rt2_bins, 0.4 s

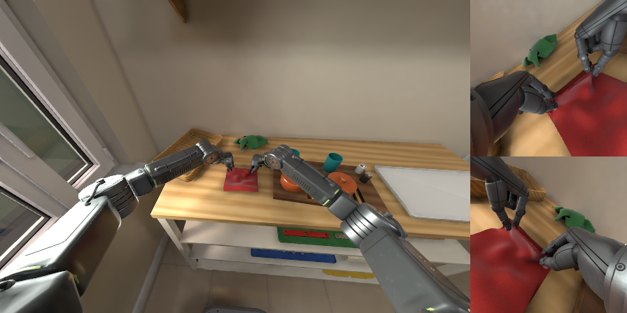R 633 -42 889, -4 26 -97, 97 23 2, 0, tips 14 34 105, 20 42 105, 4 41 105, -8 36 47, -18 35 43. L 641 61 887, -4 -25 -97, -97 23 -2, 0, tips 14 -33 105, 23 -41 105, 6 -42 106, -9 -36 47, -18 -35 43. Base. Head 4 42. Camera 138 6 1417, 74 5 -67, 7 -100 0

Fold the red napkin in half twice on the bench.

0 130 127 125 127 128 128 255 128 128 128 128 128 128 128 128 128 128 128 128 128 128 128 129 129 126 126 126 128 255 128 128 128 128 128 128 128 128 128 128 128 128 128 128 128 128 128 128 128 128
